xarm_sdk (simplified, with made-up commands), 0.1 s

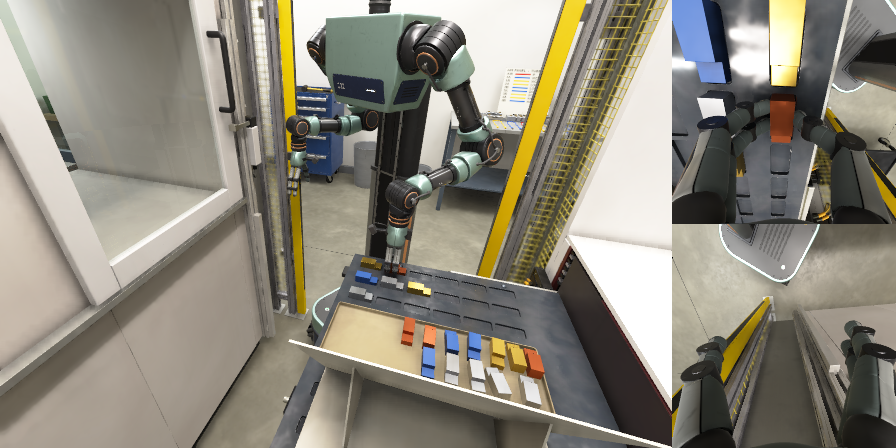R 206 -222 115, 0 0 -100, 85 52 0, 126, tips 0 -75 146, 12 74 147, -12 74 147. L 212 296 32, 1 0 -100, -84 -55 -1, 19, tips 0 16 144, 12 -20 146, -12 -20 146. Base. Camera 833 766 620, -55 -66 -51, -78 63 2
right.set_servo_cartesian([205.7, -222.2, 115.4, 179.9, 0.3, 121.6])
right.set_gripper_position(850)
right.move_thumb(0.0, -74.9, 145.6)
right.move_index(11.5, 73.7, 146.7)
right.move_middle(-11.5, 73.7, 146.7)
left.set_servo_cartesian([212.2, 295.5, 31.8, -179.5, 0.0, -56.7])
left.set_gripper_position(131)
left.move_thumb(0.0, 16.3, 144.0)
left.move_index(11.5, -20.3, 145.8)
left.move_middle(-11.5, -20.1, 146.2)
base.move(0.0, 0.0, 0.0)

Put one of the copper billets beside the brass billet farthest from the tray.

right.set_servo_cartesian([205.6, -222.3, 115.4, 179.9, 0.3, 121.6])
right.move_index(11.5, 73.6, 146.8)
right.move_middle(-11.5, 73.6, 146.8)
left.set_servo_cartesian([212.9, 296.0, 31.3, -180.0, 0.1, -56.7])
left.set_gripper_position(44)
left.move_thumb(0.0, 17.3, 144.0)
left.move_index(11.5, -21.3, 145.8)
left.move_middle(-11.5, -21.1, 146.2)
base.move(-0.2, 0.0, 0.0)
